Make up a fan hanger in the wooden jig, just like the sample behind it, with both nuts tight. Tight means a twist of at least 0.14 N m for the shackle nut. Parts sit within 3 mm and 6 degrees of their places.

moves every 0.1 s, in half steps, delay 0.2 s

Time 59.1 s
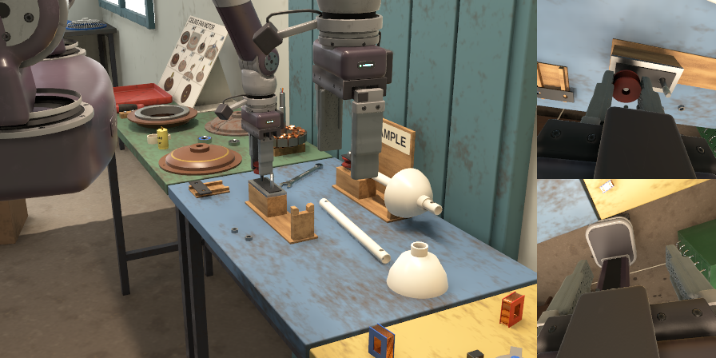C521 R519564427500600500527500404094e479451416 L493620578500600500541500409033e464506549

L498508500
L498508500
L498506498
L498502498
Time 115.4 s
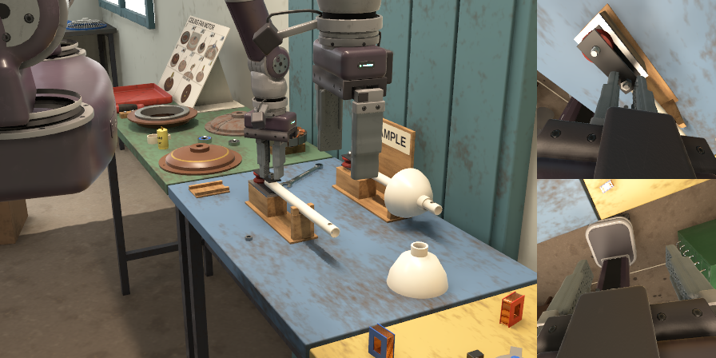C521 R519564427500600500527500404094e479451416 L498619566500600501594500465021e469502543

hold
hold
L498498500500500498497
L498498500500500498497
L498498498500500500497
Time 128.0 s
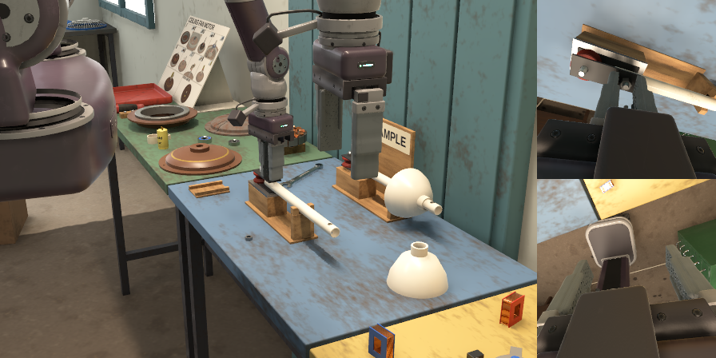C521 R519564427500600500527500404094e479451416 L498619566501600500563500423021e469502543

hold
L498498500500494500500
L498498498
hold
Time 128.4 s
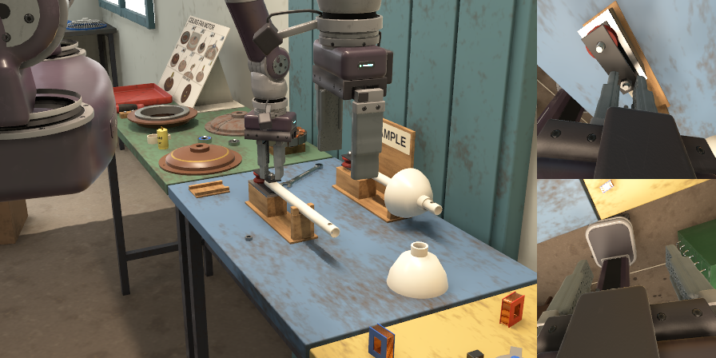C521 R519564427500600500527500404094e479451416 L498619566500600501596500471021e469502543

hold
L498498498500500498497
L498498498500500500497
L498498500500500500497
hold
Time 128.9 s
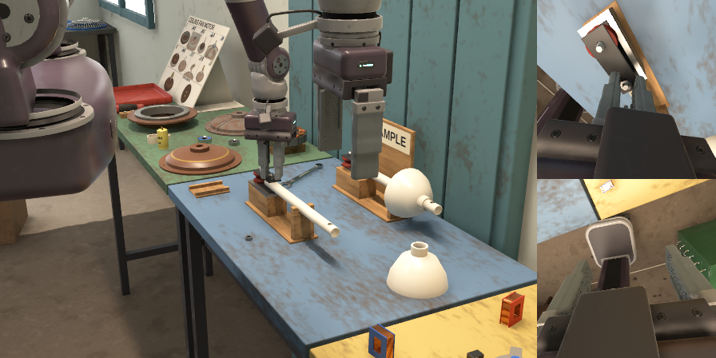C521 R519564427500600500527500404094e479451416 L498619566501600501596500471018e469502542

L498498498500500500497
hold
L498498498500500500497
hold
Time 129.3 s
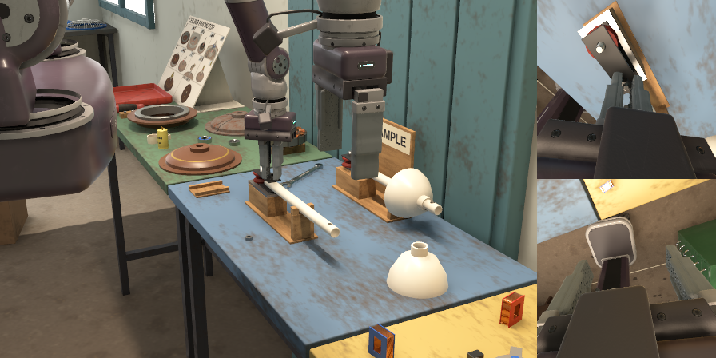C521 R519564427500600500527500404094e479451416 L498619566500600501596500471013e469502542

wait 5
L498498498500512500500
L498498498500544500500
L498498498500570500500
L498498498500580500500
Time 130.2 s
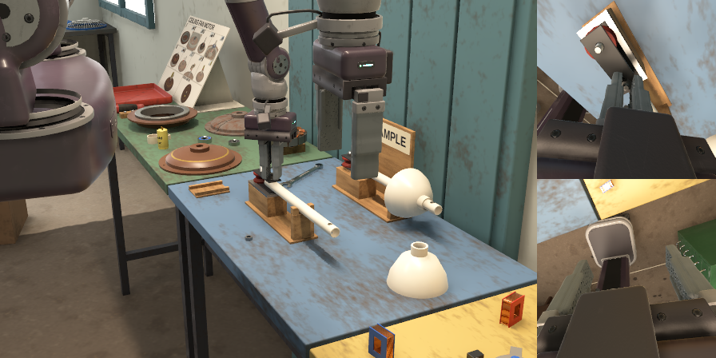C521 R519564427500600500527500404094e479451416 L498619566500600501593500464013e469502542

L498498498500582500500
L498498498500582500500
L498498498500580500500
L498498498500580500500
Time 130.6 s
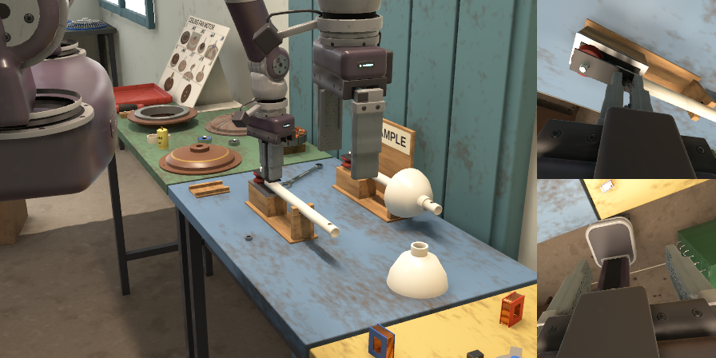C521 R519564427500600500527500404094e479451416 L498619566501600500558500418013e469502543

L498498498500582500500
L498498498500582500500
L498498498500582500500
L498498498500582500500
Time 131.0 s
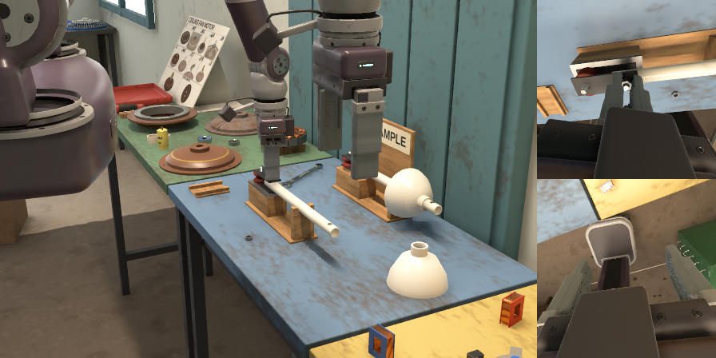C521 R519564427500600500527500404094e479451416 L498619566500600500502500400013e469502543

L498498498500582500500
L498498498500580500500
L498498498500582500500
L498498498500568500500
